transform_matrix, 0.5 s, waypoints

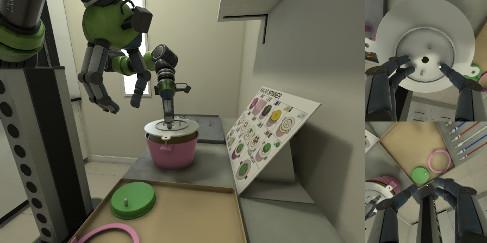R 553 -324 285, 0 -1 -100, -39 -92 1, 33, tips 0 -26 146, 12 24 146, -12 24 146. L 533 -26 157, 4 1 -100, 32 -95 0, 54, tips 0 36 145, 12 -41 146, -12 -30 146. Base. Camera 727 -580 336, -24 93 -29, 97 25 -1
right matrix: 0.922 -0.388 -0.004 0.553 -0.388 -0.922 -0.006 -0.324 -0.001 0.007 -1.000 0.285; gripper: 0.033; thumb: 0.000 -0.026 0.146; index: 0.012 0.024 0.146; middle: -0.012 0.024 0.146
left matrix: 0.945 0.324 0.038 0.533 0.324 -0.946 0.013 -0.026 0.040 0.000 -0.999 0.157; gripper: 0.054; thumb: 0.000 0.036 0.145; index: 0.012 -0.041 0.146; middle: -0.012 -0.030 0.146
base: 0.000 0.000 0.000

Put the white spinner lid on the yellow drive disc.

right matrix: 0.922 -0.388 -0.003 0.552 -0.388 -0.922 -0.006 -0.324 -0.001 0.007 -1.000 0.285; thumb: 0.000 -0.026 0.145
left matrix: 0.945 0.325 0.029 0.533 0.324 -0.946 0.018 -0.026 0.034 -0.008 -0.999 0.150; gripper: 0.039; thumb: 0.000 0.029 0.144; index: 0.012 -0.030 0.145; middle: -0.012 -0.031 0.145
